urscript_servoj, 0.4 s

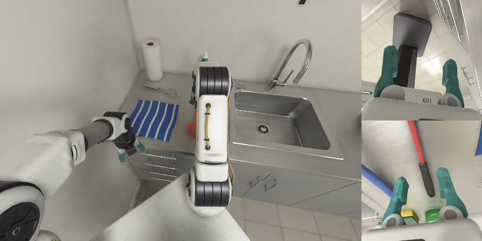R joints 36 40 -1 87 0 46 8, 457 -475 979, 8 -8 -99, 70 72 0, 45. L joints -38 12 2 117 0 51 39, 338 -47 1043, 0 0 -100, 0 -100 0, 72. Torso joints 702. Camera 4 -45 1598, 51 -35 -79, -57 -82 0
servoj([0.6204, 0.7062, -0.0188, 1.5170, -0.0047, 0.8038, 0.1397]) # right
rq_move(96) # right
servoj([-0.6555, 0.2167, 0.0282, 2.0410, -0.0081, 0.8841, 0.6881]) # left
rq_move(0) # left
set_torso([0.702])

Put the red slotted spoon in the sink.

servoj([0.6230, 0.8843, -0.0200, 1.3467, 0.0036, 0.8371, 0.1461]) # right
